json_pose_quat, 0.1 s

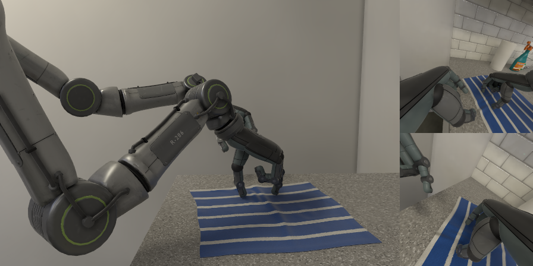R 625 -290 20, 6 10 -99, 82 -57 0, 36, tips 17 19 148, 18 93 149, 8 52 88, -12 48 79, -25 47 71. L 681 -166 91, -47 -55 -69, -76 65 0, 27, tips 18 -25 148, 18 -87 149, 7 -52 88, -12 -48 79, -25 -46 71. Camera 68 -789 309, 61 77 -20, 78 -63 -5
{"right": {"position": [0.625, -0.290, 0.020], "rotation": [0.029, -0.885, -0.463, -0.051], "gripper": 0.036, "thumb": [0.017, 0.019, 0.148], "index": [0.018, 0.093, 0.149], "middle": [0.008, 0.052, 0.088], "ring": [-0.012, 0.048, 0.079], "little": [-0.025, 0.047, 0.071]}, "left": {"position": [0.681, -0.166, 0.091], "rotation": [0.361, 0.385, -0.833, 0.166], "gripper": 0.027, "thumb": [0.018, -0.025, 0.148], "index": [0.018, -0.087, 0.149], "middle": [0.007, -0.052, 0.088], "ring": [-0.012, -0.048, 0.079], "little": [-0.025, -0.046, 0.071]}}

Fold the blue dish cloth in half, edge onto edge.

{"right": {"position": [0.625, -0.289, 0.014], "rotation": [0.028, -0.885, -0.463, -0.052], "thumb": [0.018, 0.019, 0.148], "ring": [-0.012, 0.048, 0.078]}}
